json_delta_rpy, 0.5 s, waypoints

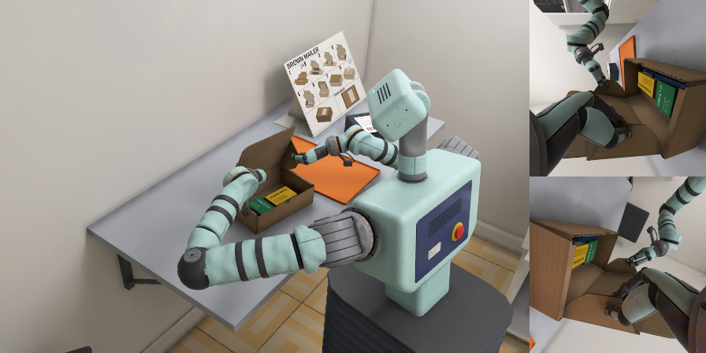R 518 -96 150, 90 15 -41, -14 99 6, 0, tips 13 26 103, 17 36 103, 4 36 104. L 521 94 148, 74 -16 -66, 12 99 -10, 0, tips 15 -26 104, 18 -36 103, 4 -35 104. Base. Camera -446 940 1098, 59 -56 -59, -68 -73 0

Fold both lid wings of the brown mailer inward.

{"right": {"position": {"x": -14.4, "y": 0.6, "z": -22.8}, "rotation": {"roll": 0.1, "pitch": -13.4, "yaw": 0.1}, "grip": 0.01, "thumb": {"thumb_x": 3.4, "thumb_y": 29.9, "thumb_z": -13.8}, "index": {"index_x": -3.4, "index_y": -19.0, "index_z": -12.6}, "middle": {"middle_x": 0.9, "middle_y": -8.5, "middle_z": -5.6}}, "left": {"position": {"x": -14.9, "y": -0.5, "z": -21.2}, "rotation": {"roll": 0.0, "pitch": -13.5, "yaw": 0.0}, "thumb": {"thumb_x": 2.2, "thumb_y": -29.4, "thumb_z": -13.4}, "index": {"index_x": -4.1, "index_y": 20.5, "index_z": -13.6}, "middle": {"middle_x": 0.4, "middle_y": 8.0, "middle_z": -5.2}}}
